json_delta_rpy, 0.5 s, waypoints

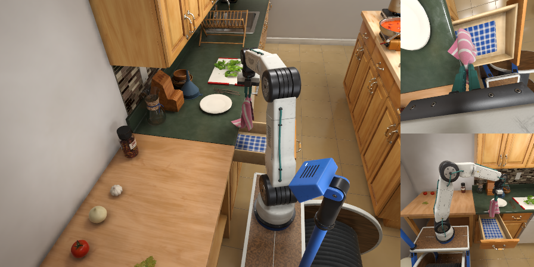R 426 -543 1119, 0 0 -100, -100 0 0, 7. Camera 305 666 1924, 24 -71 -66, -96 -26 -8

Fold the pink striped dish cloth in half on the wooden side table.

{}
